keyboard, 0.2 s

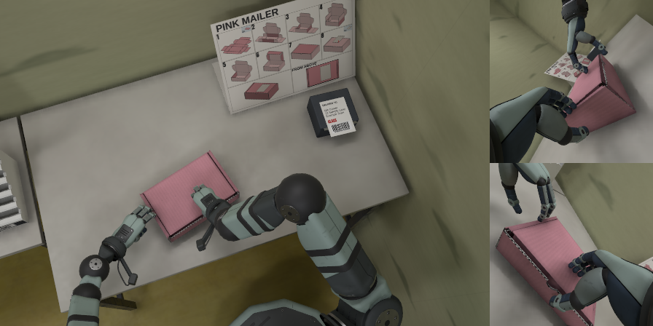R -106 1256 305, -3 100 4, -59 -5 80, 58, tips 13 4 105, 17 75 105, 3 75 105, -10 75 102. L -261 1273 267, 24 88 41, -46 47 -75, 36, tips 13 -15 104, 18 -64 105, 3 -64 105, -11 -64 102. Base. Camera 2143, 0 95 33, 100 0 0

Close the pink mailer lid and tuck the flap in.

R> d2 f4 s3 x1 L> x15
